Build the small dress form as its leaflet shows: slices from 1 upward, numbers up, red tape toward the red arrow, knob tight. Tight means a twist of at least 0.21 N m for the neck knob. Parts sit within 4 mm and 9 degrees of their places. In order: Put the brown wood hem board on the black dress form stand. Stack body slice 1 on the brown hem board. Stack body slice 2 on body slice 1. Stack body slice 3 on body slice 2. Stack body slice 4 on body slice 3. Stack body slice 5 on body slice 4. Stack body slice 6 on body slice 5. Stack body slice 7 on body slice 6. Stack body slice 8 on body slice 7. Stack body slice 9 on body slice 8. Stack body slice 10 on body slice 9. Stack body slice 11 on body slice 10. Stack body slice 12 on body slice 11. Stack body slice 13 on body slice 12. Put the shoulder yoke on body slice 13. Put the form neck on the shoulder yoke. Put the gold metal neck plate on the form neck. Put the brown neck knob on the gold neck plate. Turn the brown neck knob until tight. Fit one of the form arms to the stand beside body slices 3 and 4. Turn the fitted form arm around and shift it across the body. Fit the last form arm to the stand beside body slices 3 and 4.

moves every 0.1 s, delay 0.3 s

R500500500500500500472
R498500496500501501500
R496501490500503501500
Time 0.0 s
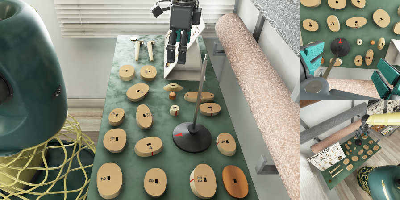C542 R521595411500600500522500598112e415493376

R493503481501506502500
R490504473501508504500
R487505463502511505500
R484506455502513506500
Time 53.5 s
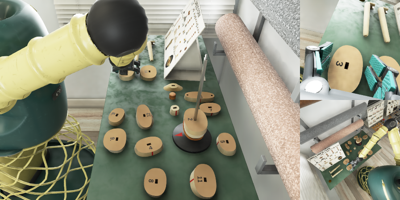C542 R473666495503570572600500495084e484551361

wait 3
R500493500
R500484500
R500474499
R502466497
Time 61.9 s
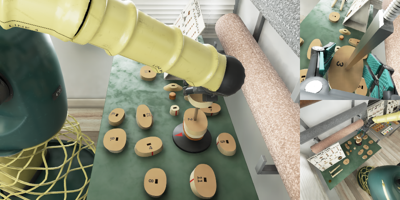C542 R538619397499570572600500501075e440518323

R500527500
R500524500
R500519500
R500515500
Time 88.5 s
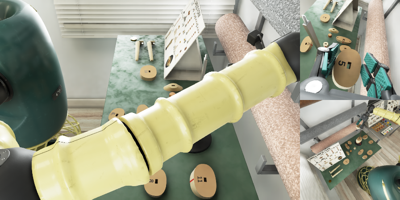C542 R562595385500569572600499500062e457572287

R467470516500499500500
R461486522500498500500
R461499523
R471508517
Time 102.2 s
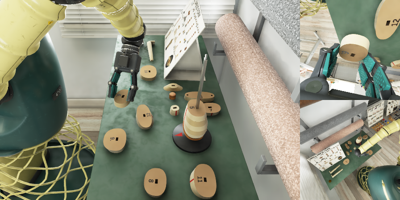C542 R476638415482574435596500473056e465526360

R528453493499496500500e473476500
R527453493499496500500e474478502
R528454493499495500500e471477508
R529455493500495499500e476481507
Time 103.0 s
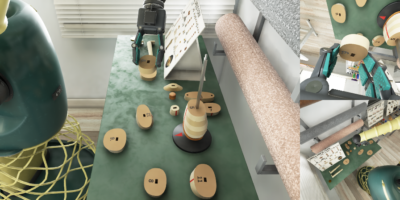C542 R499598409490574433599500485056e445510355

R538465489500495499500e494494510
R543474484500495500500e497496514
R545481483499495499500e506502509
R548491482499495499500e516511502
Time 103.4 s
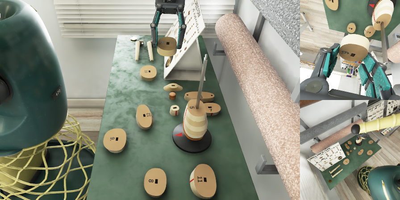C542 R514581405494574432600500492056e440506358

R549499480499495499500
R537507484499496499500
R522510491499497499500
R509509497
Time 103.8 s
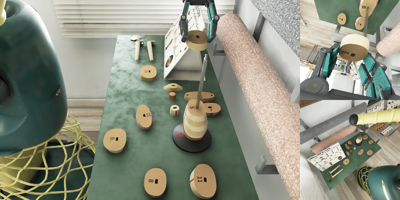C542 R533574397498574432600500498056e442507361

R503508499
hold
R500502500
hold
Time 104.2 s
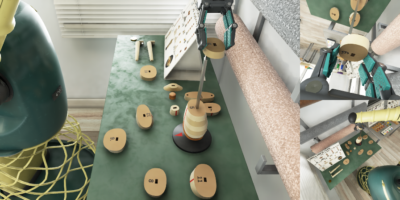C542 R542577394501573432600500501056e448511360

hold
R497500500
R494500501
R491500501
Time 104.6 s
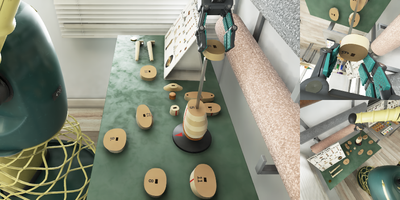C542 R542578393501573432600500501056e449512360

R489501501
R492501500
R496501500
hold
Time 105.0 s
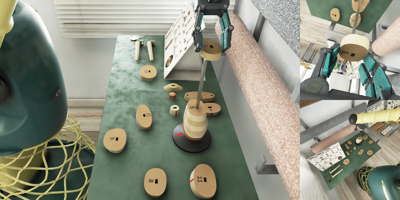C542 R539579394501573432600499501056e447511359

hold
hold
hold
R500501501
R499501501
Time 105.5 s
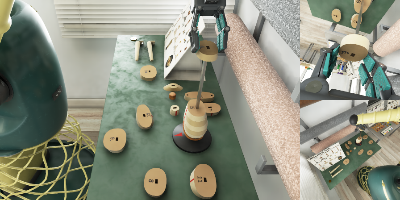C542 R537579394501573432600500501056e446510358

R499502500
R500502500
R500502500
R500503501
R500504500
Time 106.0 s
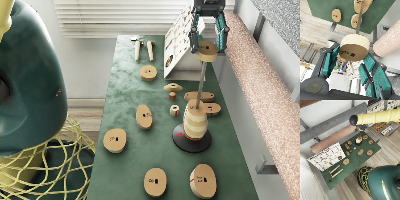C542 R537580394501573432600500501056e446510358

R500504500
R500504500
R499503500
R500503500
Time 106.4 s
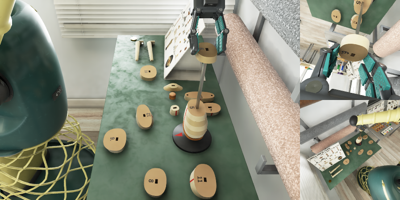C542 R537581394501573432600499501056e447511358

R500503500
R500503501
R500503501
R500503501
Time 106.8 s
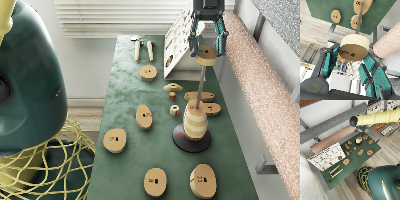C542 R537583394501573432600499501056e447511358

R500503500
R499503500
R499504500
R500505500
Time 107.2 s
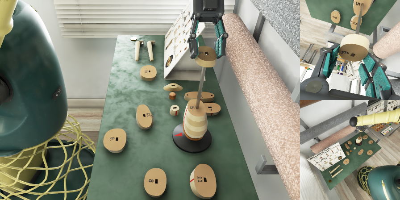C542 R537584394501573432600499501056e448511358

R500505501
R500505501
R500504500
hold
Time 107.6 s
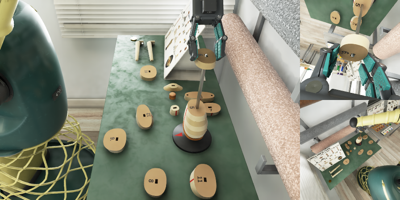C542 R537586394501573432600499501056e448512358

hold
hold
R499502501
R500506501
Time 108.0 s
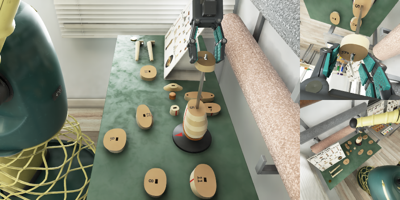C542 R537588394501573432600500501056e449512358

R500511501
R500515501
R500520501
R500524501
R500527501
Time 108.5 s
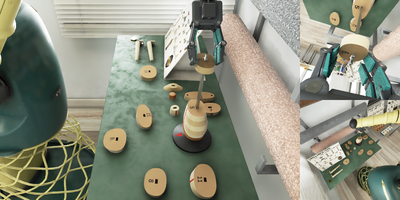C542 R537590394501573432600499501056e450513358

R500527501
R500527501
R500527501
R500527501e509507502
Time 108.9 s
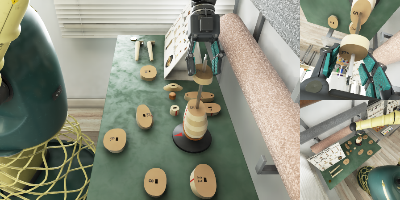C542 R537600394501573431600500501056e453515358

R499527501e509507503
R500527501e510508503
R500527501e510509502
R500524501e509508501
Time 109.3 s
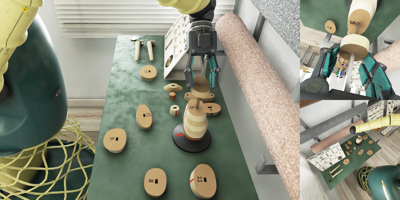C542 R537612394501573432600500501056e457519358

R499520500e507507501
R500514500
R500510500
R500506500
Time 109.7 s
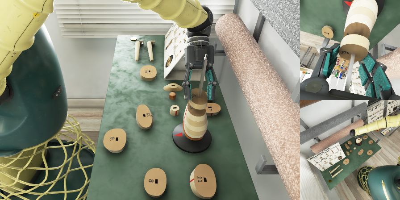C542 R537623394501573431600500501056e462523360

R500504500
R500503500
hold
hold
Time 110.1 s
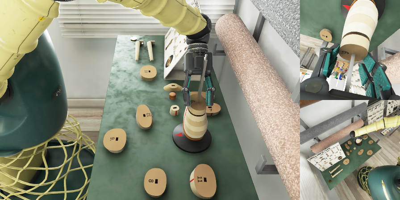C542 R537628394501573432600500501056e463524360

hold
R500500500500500500514
R500500500500500500511
hold
hold
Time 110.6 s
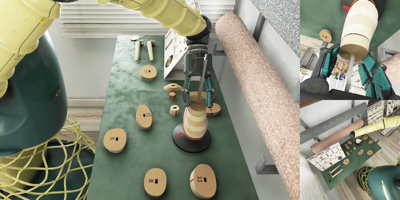C542 R537629394501573432600500501056e464525360

hold
hold
R499497507
R499495514
R500491524
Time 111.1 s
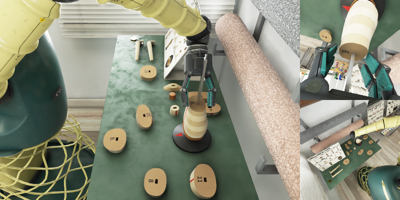C542 R537629394501573432600500501067e464525360

R500488531501499500500
R501489537502494500500
R503493538503489500500
R504499533504486501500
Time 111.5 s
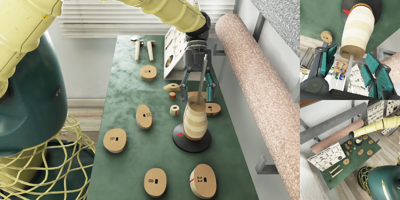C542 R537627399501573432600500501067e464525364

R505503524505484501500
R505506517506483501500
R505506515506482501500
R506507514505482502500
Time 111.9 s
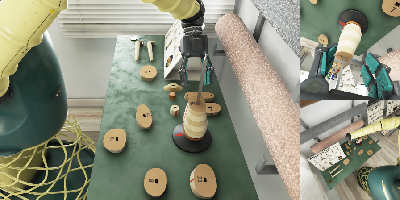C542 R538624415510576435599500515067e465525369

R506508513504483502500
R506508511504483502500e502503489
R506508510503482501500
R507508510502482501500
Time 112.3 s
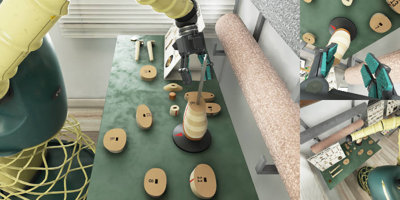C542 R541626422524581446592500540067e466526365

R509508509502482501500
R509508507501482501500
R509507506500482500500
R509507506500482499500
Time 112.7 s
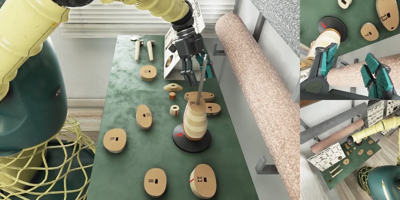C542 R544630427534583457578500562067e467528360

R510508504500482498500
R510508502499482497500
R511507502499483497500
R511507502499483497500
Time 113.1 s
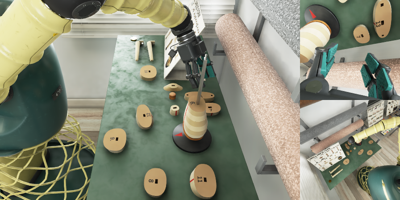C542 R548633429544584468559500581067e468531355

R511508501499482496500
R511510501499482495500
R511512501499483496500
R513514500500483496500
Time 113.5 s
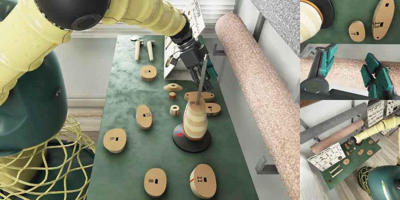C542 R553637430554581479536500593067e469533350

R513518500500483495500
R510529499500485495500
R508540499500488496500
R505542500501492497500e517529492
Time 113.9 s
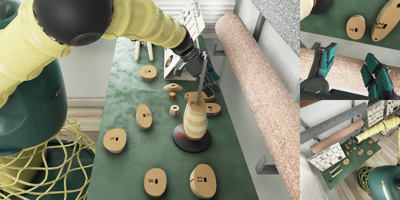C542 R558642431563577493510500599067e471537343

R502537500e516526495
R500526500e512519499
R500518500
R500512500
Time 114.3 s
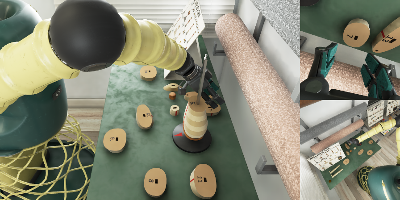C542 R562657430567574505492500600067e476547339

R500507500
hold
hold
hold
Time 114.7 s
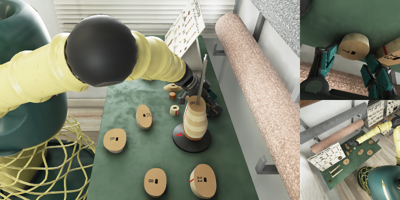C542 R562665430568573506492499600067e480553339

R500500499500500500476
hold
hold
hold
hold
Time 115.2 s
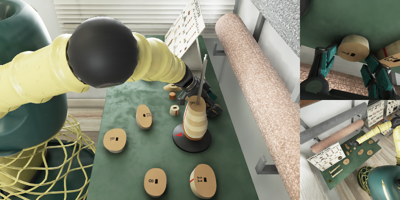C542 R562666430568573506492499600066e480553339

hold
R500493501
R500485501
R499475500
R499466499500501500500e486480497
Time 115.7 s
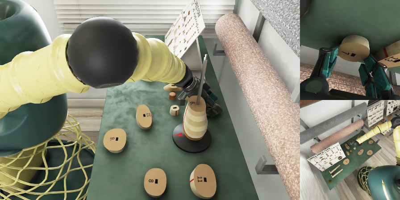C542 R562666430568573506492499600057e480553339

R498457498500505500500e483475500
R497451497500510500500e480470506
R495449496499514500500e480468512
R494451495499517500500e481470515
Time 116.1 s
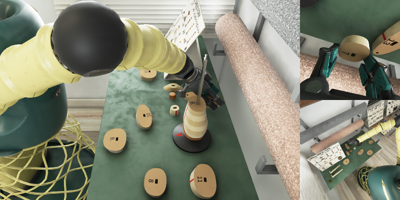C542 R562654430568573505493499600057e476547338

R495453495500519500500e483473516
R495456495500519500500
R495459495500519500500
R495461494499519500500
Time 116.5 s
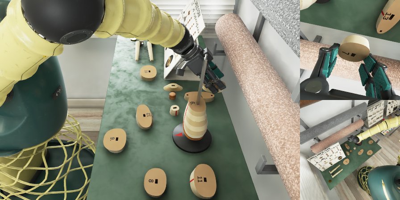C542 R559633428568573490515499599057e468534342

R494461495499519501500
R494461495499519500500
R494461494500518500500
R494462493500518500500
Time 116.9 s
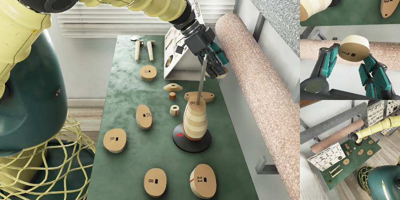C542 R557615425562573472541499591057e461525349

R494464491500519500500
R494465491499519500500
R493467491499519500500
R492468489499519500500
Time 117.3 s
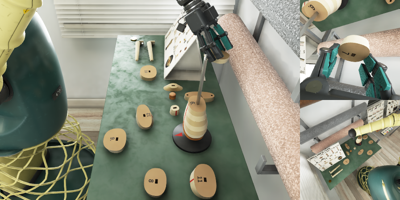C542 R554599423553574457564499577057e456518355

R492470487499519500500
R491473485500519500500
R490477483500518500500
R489480479499518500500
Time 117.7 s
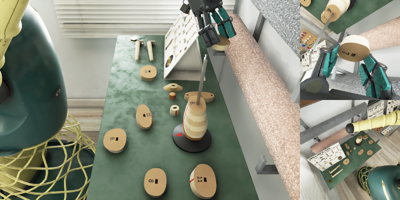C542 R551584418539573444582500557057e452514362

R486486474499519500500
R484493470499519500500
R483500466500518500500
R484504467500518501500
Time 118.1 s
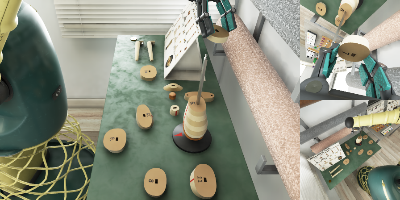C542 R546575410523573436594499533057e449511364

R488507474500514501500
R492510484499509500500
R496510493499504500500
R498507498
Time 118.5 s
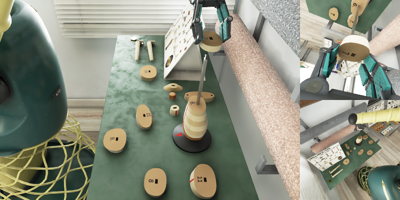C542 R539575397505574432600500507057e446510360

hold
R500501500
hold
hold
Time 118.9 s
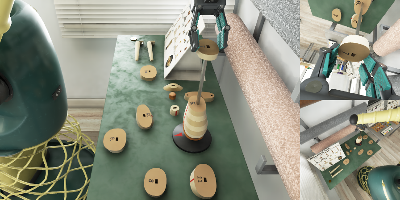C542 R537579394501573432600500502057e446510358

hold
R499501501
hold
R499502500
R500502500
R500503500
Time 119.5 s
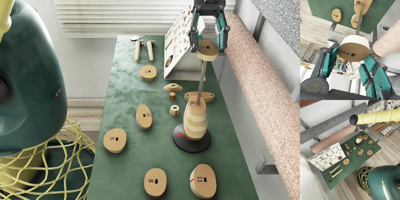C542 R537579394501573432600500502057e447510358

R500504500
R499504500
R500504500
R500504500
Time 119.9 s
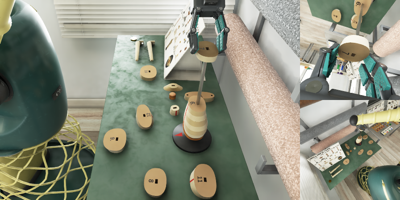C542 R537580394501573432600500502057e447510358

R500504500
R500503500
R500503500
R500503501
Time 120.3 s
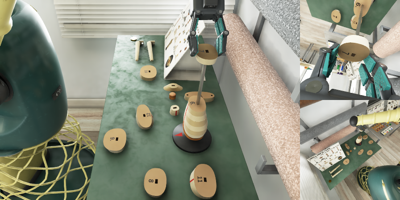C542 R537582394501573432600500502057e447511357

R499502501
R499502500
R500503500
R500504500
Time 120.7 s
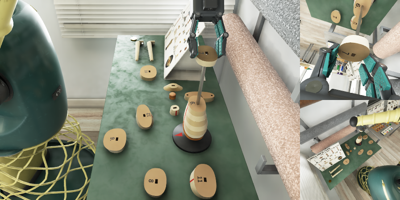C542 R537583394501573432600500502057e448511357

R500504500e499500502
R499504500e499499502
R499505500e500500501
R500506500
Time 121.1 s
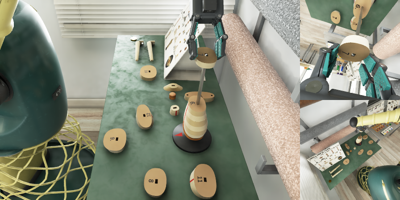C542 R537585394501573432600500502057e448512357

R500498500
hold
hold
hold
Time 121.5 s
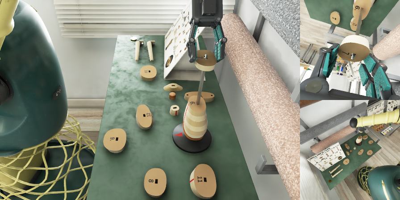C542 R537587394501573432600500502057e448512358

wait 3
R500501500
R500502500
R500504500
R500505500
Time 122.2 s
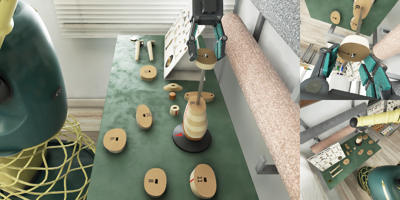C542 R537586394501573432600500502057e448511358

R500505500
R499505500
R499506500
R500505500
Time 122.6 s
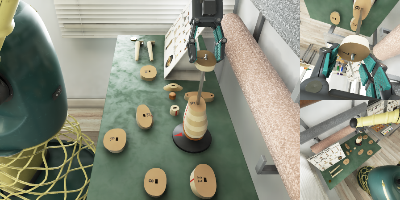C542 R537587394501573432600500502057e448512358

hold
hold
hold
R499502500
